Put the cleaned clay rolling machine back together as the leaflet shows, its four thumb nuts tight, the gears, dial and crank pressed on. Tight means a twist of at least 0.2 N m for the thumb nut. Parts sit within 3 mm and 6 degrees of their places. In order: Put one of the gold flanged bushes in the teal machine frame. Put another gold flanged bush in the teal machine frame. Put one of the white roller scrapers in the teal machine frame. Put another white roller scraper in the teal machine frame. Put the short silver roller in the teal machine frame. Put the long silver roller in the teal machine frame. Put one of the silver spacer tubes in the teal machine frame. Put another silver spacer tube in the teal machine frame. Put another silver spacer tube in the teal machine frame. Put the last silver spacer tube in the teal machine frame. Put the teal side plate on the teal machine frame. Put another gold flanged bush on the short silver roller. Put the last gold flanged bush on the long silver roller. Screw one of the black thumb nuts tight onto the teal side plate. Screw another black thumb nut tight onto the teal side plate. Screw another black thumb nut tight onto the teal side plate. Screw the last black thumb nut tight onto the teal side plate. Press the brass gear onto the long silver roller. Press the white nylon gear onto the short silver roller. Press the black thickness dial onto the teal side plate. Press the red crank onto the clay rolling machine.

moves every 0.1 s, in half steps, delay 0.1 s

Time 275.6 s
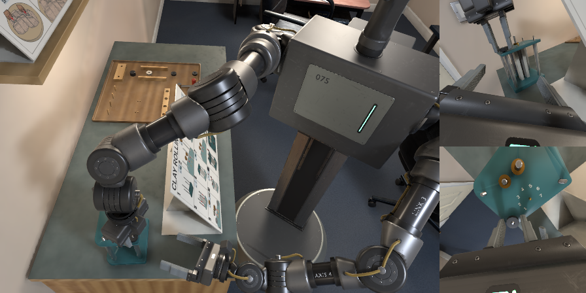C550 R456689327500600500534500594032e506596358 L479699324405500530526550583110e603670305

R500500500500398500500
R500500500500400500500
R500500500500398500500
R500500500500398500500e503506497
R499500502500398500500e503496499
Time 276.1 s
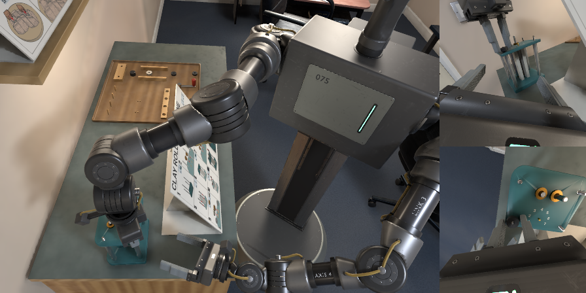C550 R455689327500600500447500585032e507602356 L479699324405500530526550583110e603670305

R501500503500398500500
R499500502500400500500e503502499
R501500498500400500500
R501498498500404500500e501494503
R502500501500424500500
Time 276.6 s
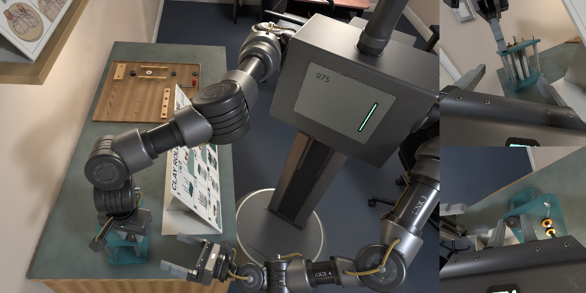C550 R455689327500600500401500511032e507602356 L479699324405500530526550583110e602670305

R501498503500452500500
R499498502500476500500
hold
R500500500
R500500500500502500468
